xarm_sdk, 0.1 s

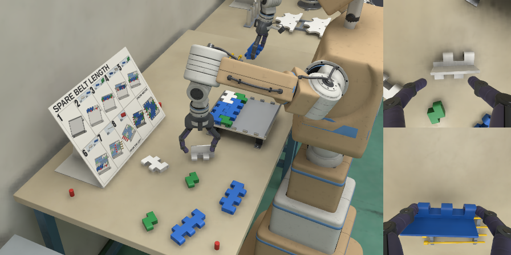R 405 -360 974, 13 0 -99, 0 100 0, 92, tips 0 -55 146, 0 54 147. L 367 258 908, -1 0 -100, -85 -53 0, 69, tips 0 43 146, 0 -42 146. Base. Camera -116 1219 1830, 37 -70 -61, -88 -47 0
right.set_servo_cartesian([404.7, -359.8, 974.4, -179.8, 7.2, 179.9])
right.set_gripper_position(621)
right.move_thumb(0.0, -55.0, 146.3)
right.move_index(0.0, 53.7, 146.9)
left.set_servo_cartesian([367.4, 258.3, 908.3, 179.7, 0.5, -58.2])
left.set_gripper_position(467)
left.move_thumb(0.0, 43.5, 145.9)
left.move_index(0.0, -42.4, 146.3)
base.move(0.0, 0.0, 0.0)

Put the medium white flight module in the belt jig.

right.set_servo_cartesian([404.8, -360.3, 974.3, -179.8, 7.3, 179.9])
right.set_gripper_position(518)
right.move_thumb(0.0, -28.2, 145.2)
right.move_index(0.0, 15.9, 142.5)
left.set_servo_cartesian([366.8, 259.0, 899.2, 179.9, 0.5, -58.0])
left.set_gripper_position(470)
left.move_thumb(0.0, 43.7, 145.9)
left.move_index(0.0, -42.9, 146.0)
base.move(0.1, -0.2, 0.0)
